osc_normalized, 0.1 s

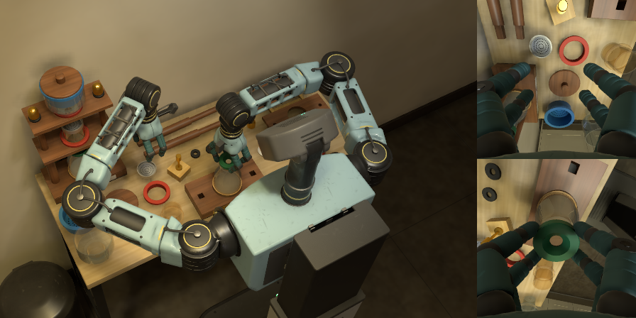R 344 -5 162, 0 1 -100, -94 -33 0, 36, tips 19 -26 130, 19 26 131, -19 25 130, -19 -26 131. L 470 174 190, 0 -1 -100, -100 -3 0, 58, tips 18 37 131, 19 -37 131, -19 -37 131, -19 37 131. Camera -500 546 1671, 46 -32 -83, -50 -87 6

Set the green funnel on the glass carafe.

[-0.001, 0.000, -0.023, 0.000, 0.000, 0.000, 0.64, 0.000, 0.000, 0.000, 0.000, 0.000, 0.000, 0.000, 0.000, 0.000, 0.000, 0.000, 0.000, 0.000, 0.000, 0.000, 0.000, 0.000, 0.000, -0.04, 0.000, 0.000, 0.000, 0.000, 0.000, 0.000, 0.000, 0.000, 0.000, 0.000, 0.000, 0.000]
